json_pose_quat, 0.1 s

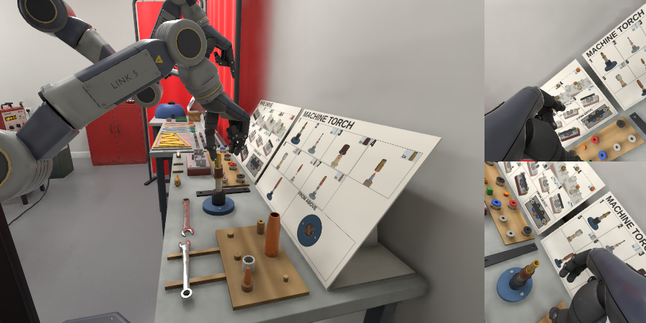R 515 -102 184, 0 1 -100, 84 54 0, 47, tips 15 16 125, 24 78 126, 6 78 126, -10 40 66, -22 39 59. L 542 174 365, 0 0 -100, -100 0 0, 57, tips 15 3 125, 15 -94 127, 6 -44 74, -10 -40 66, -21 -39 59. Base. Camera 432 -605 328, 23 92 -32, 97 -23 4
{"right": {"position": [0.515, -0.102, 0.184], "rotation": [0.003, -0.481, -0.877, -0.002], "gripper": 0.047, "thumb": [0.015, 0.016, 0.125], "index": [0.024, 0.078, 0.126], "middle": [0.006, 0.078, 0.126], "ring": [-0.010, 0.040, 0.066], "little": [-0.022, 0.039, 0.059]}, "left": {"position": [0.542, 0.174, 0.365], "rotation": [0.001, -0.707, 0.707, 0.001], "gripper": 0.057, "thumb": [0.015, 0.003, 0.125], "index": [0.015, -0.094, 0.127], "middle": [0.006, -0.044, 0.074], "ring": [-0.010, -0.040, 0.066], "little": [-0.021, -0.039, 0.059]}, "base": [0.000, 0.000, 0.000]}

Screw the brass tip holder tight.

{"right": {"position": [0.516, -0.136, 0.184], "rotation": [0.003, -0.446, -0.895, -0.001], "little": [-0.021, 0.039, 0.059]}, "left": {"position": [0.531, 0.152, 0.354], "rotation": [0.000, -0.707, 0.707, 0.001], "gripper": 0.043, "thumb": [0.015, -0.013, 0.126], "index": [0.015, -0.084, 0.128], "middle": [0.006, -0.044, 0.071], "ring": [-0.010, -0.040, 0.064], "little": [-0.021, -0.039, 0.057]}, "base": [0.000, 0.000, 0.001]}
